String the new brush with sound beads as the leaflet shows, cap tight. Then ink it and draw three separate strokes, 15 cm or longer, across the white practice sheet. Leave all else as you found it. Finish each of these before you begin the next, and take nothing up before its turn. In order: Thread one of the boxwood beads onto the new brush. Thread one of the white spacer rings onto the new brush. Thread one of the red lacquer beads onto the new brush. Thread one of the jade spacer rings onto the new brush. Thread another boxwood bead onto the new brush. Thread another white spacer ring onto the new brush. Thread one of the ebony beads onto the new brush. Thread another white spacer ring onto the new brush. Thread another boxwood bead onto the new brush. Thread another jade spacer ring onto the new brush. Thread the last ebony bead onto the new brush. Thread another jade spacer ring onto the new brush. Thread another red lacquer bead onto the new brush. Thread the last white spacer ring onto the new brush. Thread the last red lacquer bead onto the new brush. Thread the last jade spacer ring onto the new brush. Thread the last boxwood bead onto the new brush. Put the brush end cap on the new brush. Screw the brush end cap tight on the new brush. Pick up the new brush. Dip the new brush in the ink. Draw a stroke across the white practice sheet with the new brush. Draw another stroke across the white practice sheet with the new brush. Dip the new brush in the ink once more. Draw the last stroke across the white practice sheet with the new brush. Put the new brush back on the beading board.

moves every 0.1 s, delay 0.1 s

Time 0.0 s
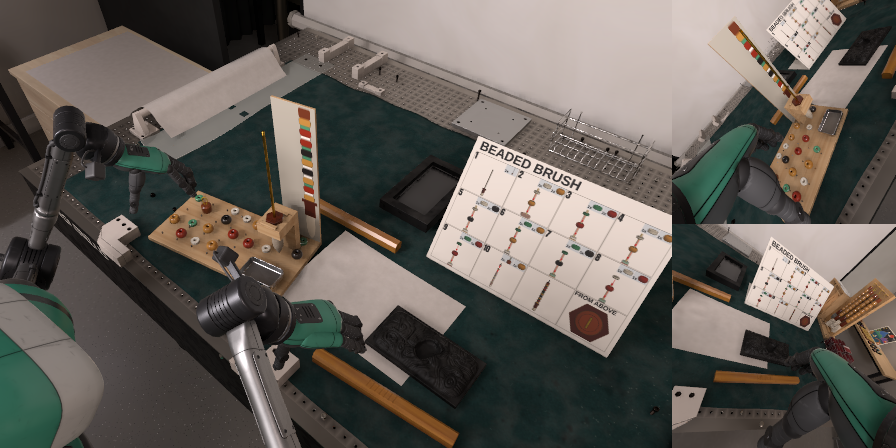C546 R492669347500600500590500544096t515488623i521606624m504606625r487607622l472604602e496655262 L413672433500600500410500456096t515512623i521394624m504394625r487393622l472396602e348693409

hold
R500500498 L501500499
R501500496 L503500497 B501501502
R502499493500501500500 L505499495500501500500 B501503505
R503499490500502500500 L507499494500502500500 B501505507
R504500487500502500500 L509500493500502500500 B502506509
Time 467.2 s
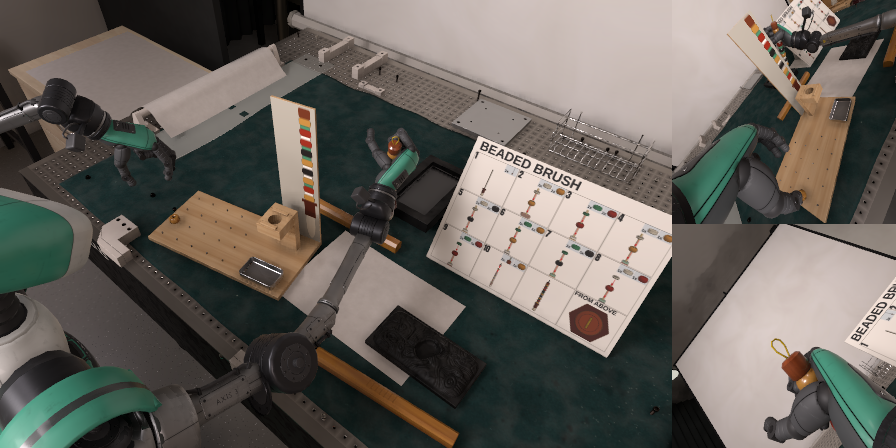C546 R528653468476467591592461510018t515508624i520542564m505540565r486538564l481522570e478686350 L404669447500600500407500464056t515489624i524418625m506418625r490460566l479461559e302652439

R499500498 B502500500
R497500496 B504500500
R496500495 B507500500
R494501494 B509500500
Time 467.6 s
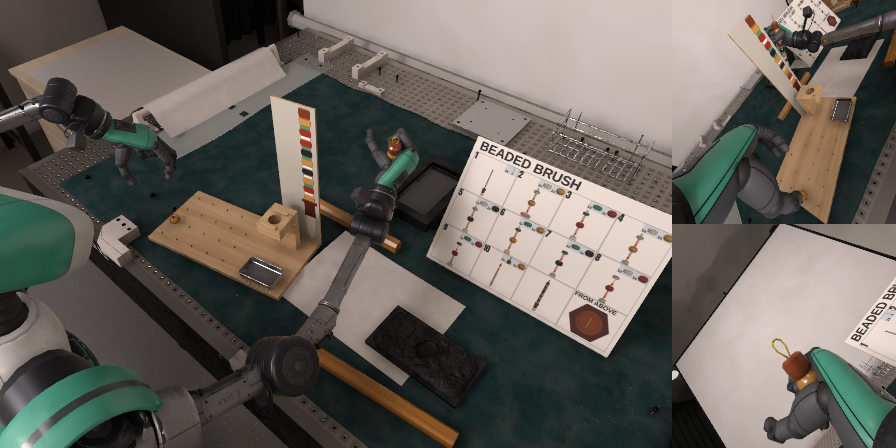C546 R528653468476467591592461510018t515508624i520542564m505540565r486538564l481522570e479688349 L404669448500600500407500464056t515489624i524418625m506418625r490460566l479461559e303652440

R492500492m500500498 B512500500
R491500490 B514500500
R491500489 B515500500
R491500489 B515500500
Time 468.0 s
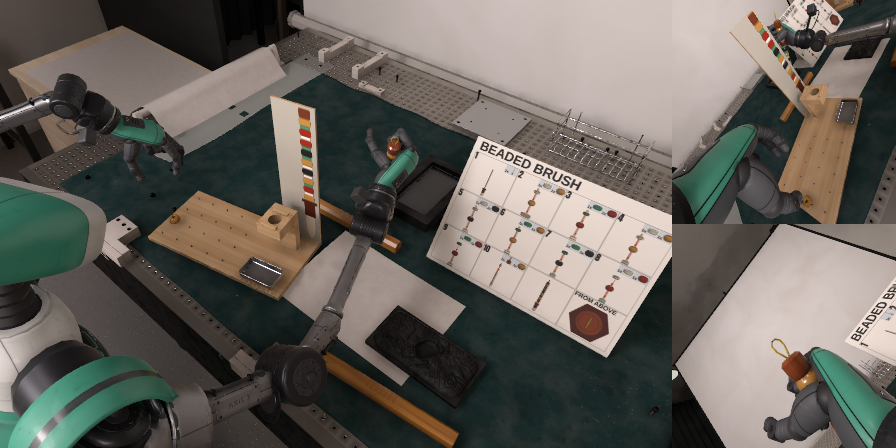C546 R528653468476468592592461510018t516508624i520542564m505540564r486538564l481522570e482695349 L408669452500600500407500464056t515489624i524418625m506418625r490460566l479461559e307652444

R489500488 B516500500
R489499488 B516500500
R490500489 B515500500
R491500491 B513500500
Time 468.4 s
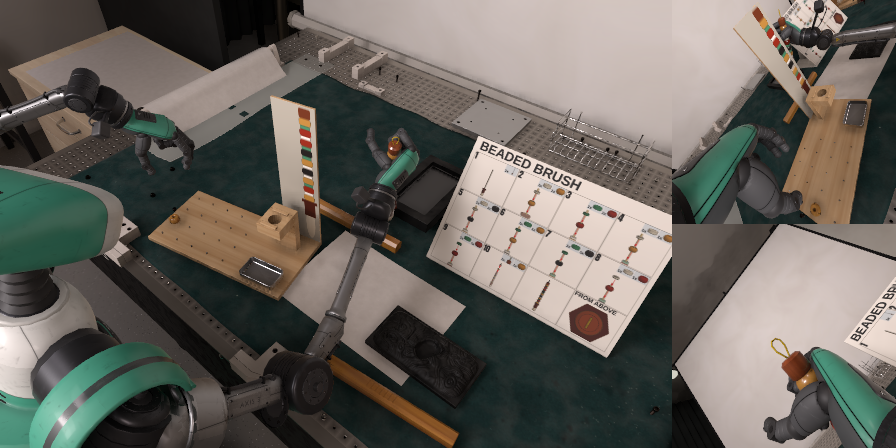C546 R528653468476468592592461510018t516508624i520542564m505540564r486538564l481522570e484702350 L413669457500600500407500464056t515489624i524418625m506418625r490460566l479461559e311652449

R492499491 B512500500
R493499493 B510500500
R495499494 B507500500
B504500500
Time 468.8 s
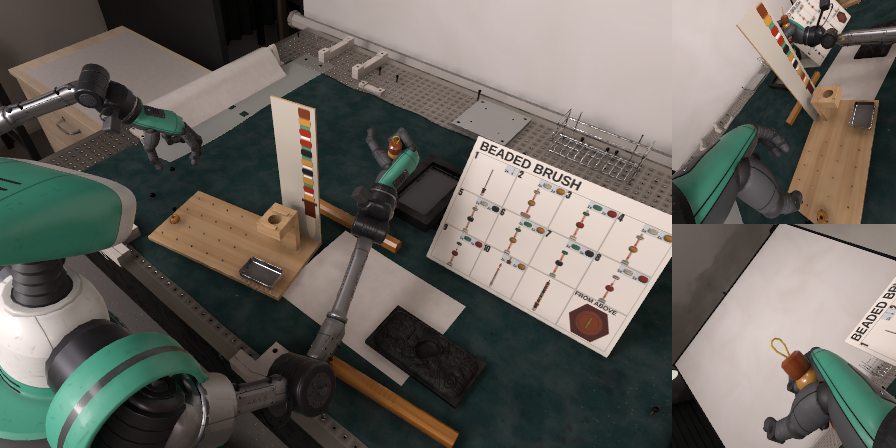C546 R529653468476468592592461510018t516508624i520542564m505541564r486538564l481522570e485706351 L415669460500600500407500464056t515489624i524418625m506418625r490460566l479461559e314652452

hold
hold
R500499499
hold
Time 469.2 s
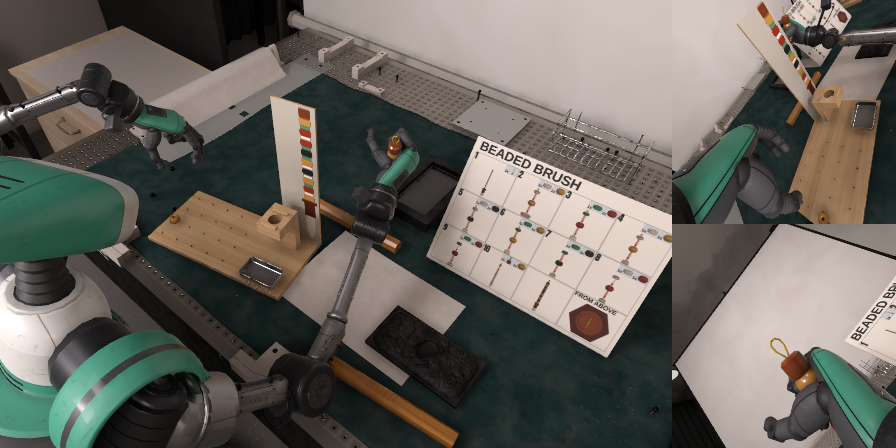C546 R528653468476467591592461510018t516509624i520542564m505541564r486538564l481522570e485706351 L415669460500600500407500464056t515489624i524418625m506418625r490460566l479461559e314652452

Rm501499499
hold
hold
Rm500501498
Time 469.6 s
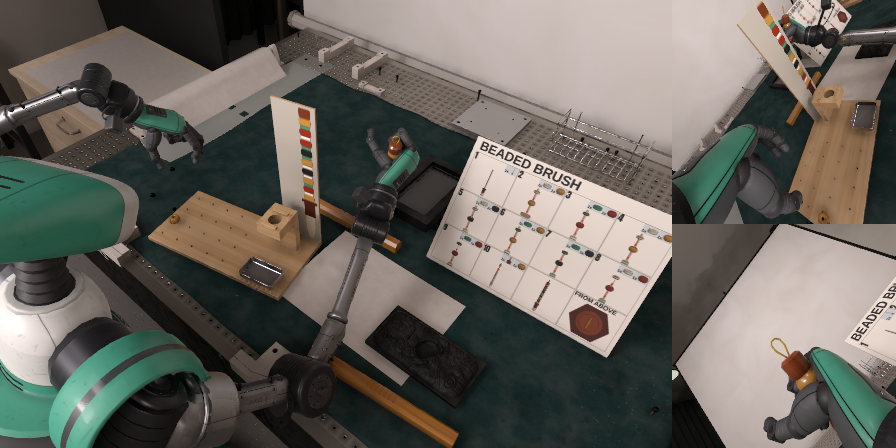C546 R529653468476467591592461510018t516508624i520542564m506540565r486538564l481522570e485706351 L415669460500600500407500464056t515489624i524418625m506418625r490460566l479461559e314652452

hold
hold
Rm500500499
hold
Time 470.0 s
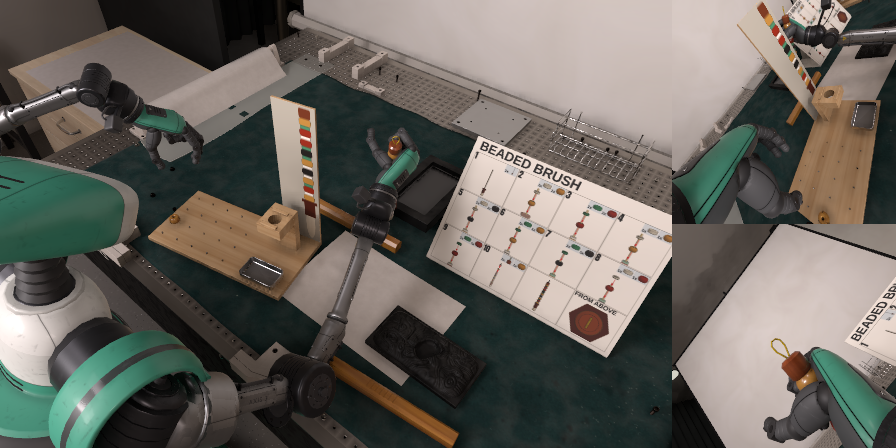C546 R529653468476467591592461510018t516508624i520542564m505541565r486538564l481522570e485706351 L415669460500600500407500464056t515489624i524418625m506418625r490460566l479461559e314652452

Rm500499499
hold
hold
hold
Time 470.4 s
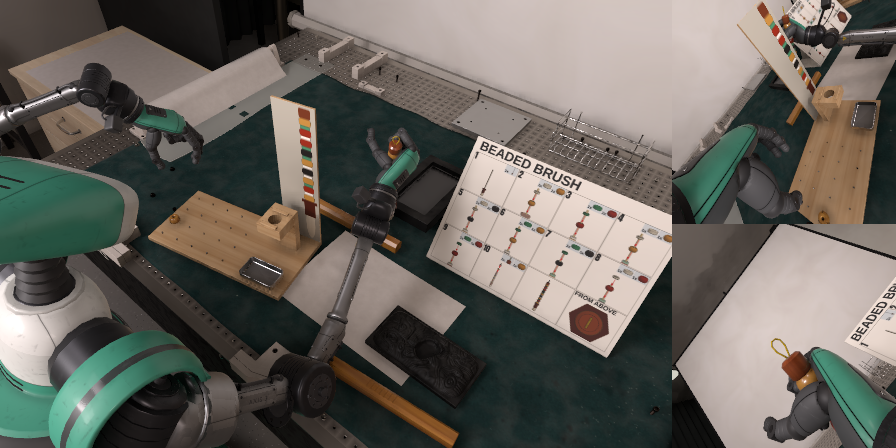C546 R528653468476467591592461510018t516508624i520542564m505540565r486538564l481522570e485706351 L415669460500600500407500464056t515489624i524418625m506418625r490460566l479461559e314652452

hold
hold
hold
hold
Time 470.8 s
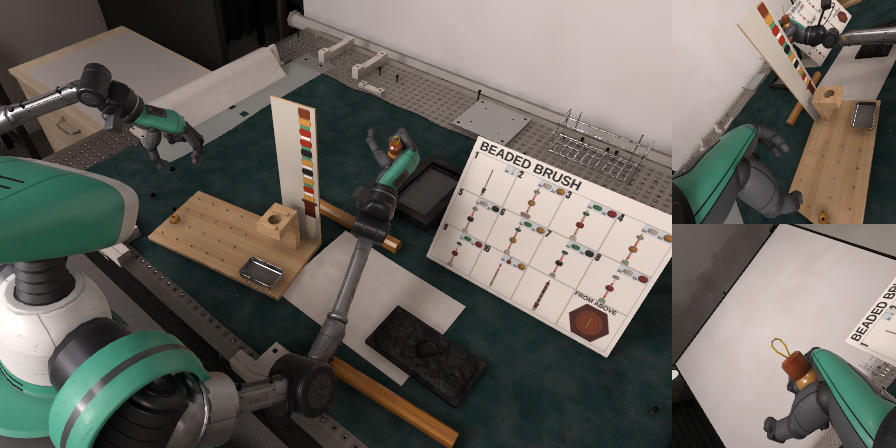C546 R529653468476467591591461510018t516508624i520542564m505540565r486538564l481522570e485706351 L415669460500600500407500464056t515489624i524418625m506418625r490460566l479461559e314652452

hold
Rm501501498
hold
Rm500500498
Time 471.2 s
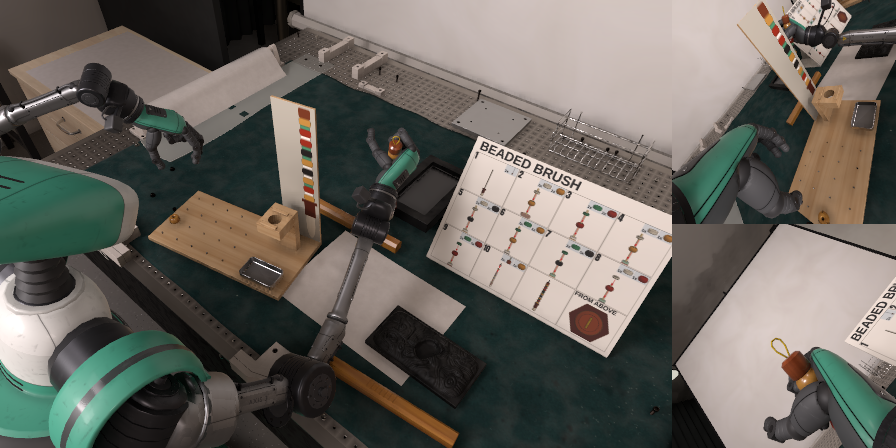C546 R529653468476467591592461510019t515508624i520542564m506541565r486538564l481522570e485706351 L415669460500600500407500464056t515489624i524418625m506418625r490460566l479461559e314652452

hold
hold
hold
Rm500500499
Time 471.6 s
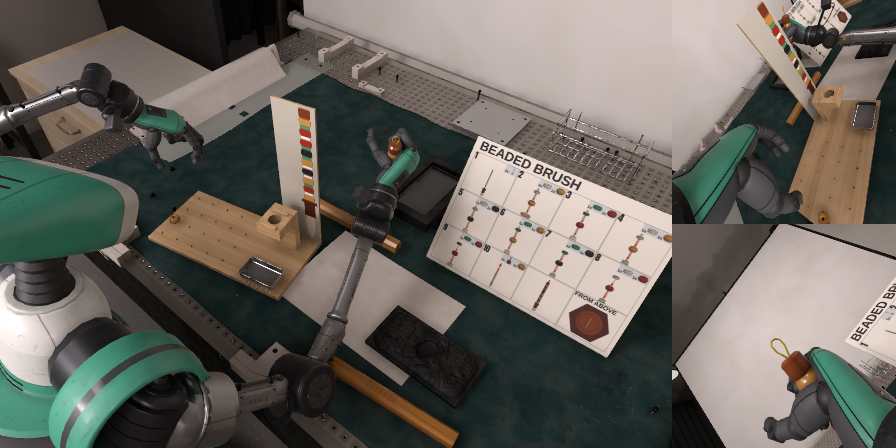C546 R529653468476467591592461510018t516509624i520542564m505540565r486538564l481522570e485706351 L415669460500600500407500464056t515489624i524418625m506418625r490460566l479461559e314652452

hold
hold
hold
hold
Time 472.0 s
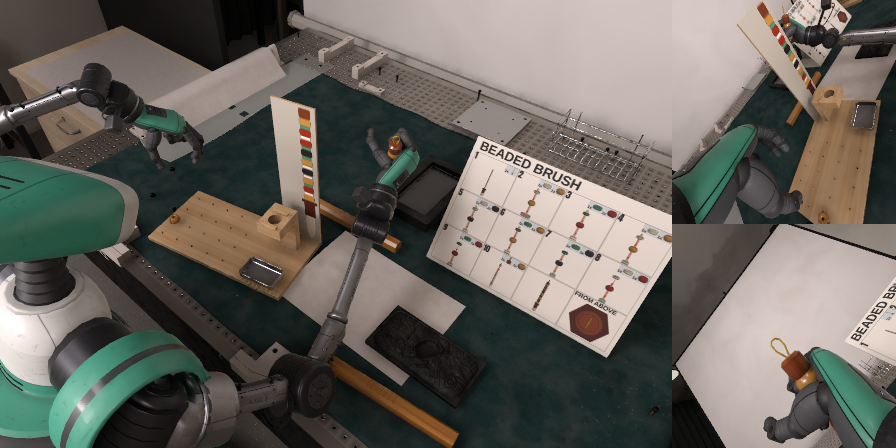C546 R529653468476467591592461510018t516508624i520542564m505540565r486538564l481522570e485706351 L415669460500600500407500464056t515489624i524418625m506418625r490460566l479461559e314652452

hold
hold
hold
hold
